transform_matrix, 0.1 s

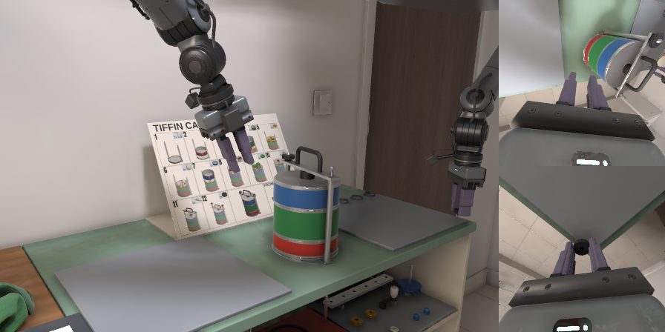R 179 -428 43, 0 0 -100, 81 -59 0, 29. L 323 190 223, -5 -37 -93, -13 -92 38, 24. Base. Camera -370 693 414, 78 -59 -23, -60 -80 1
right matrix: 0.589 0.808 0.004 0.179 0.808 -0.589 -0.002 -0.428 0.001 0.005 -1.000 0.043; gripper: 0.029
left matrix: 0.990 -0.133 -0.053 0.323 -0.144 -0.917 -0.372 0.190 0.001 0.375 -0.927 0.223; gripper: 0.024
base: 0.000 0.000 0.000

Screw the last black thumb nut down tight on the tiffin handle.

right matrix: 0.589 0.808 0.004 0.187 0.808 -0.589 -0.002 -0.415 0.001 0.004 -1.000 0.071; gripper: 0.000
left matrix: 0.990 -0.134 -0.053 0.323 -0.144 -0.918 -0.371 0.190 0.001 0.374 -0.927 0.223
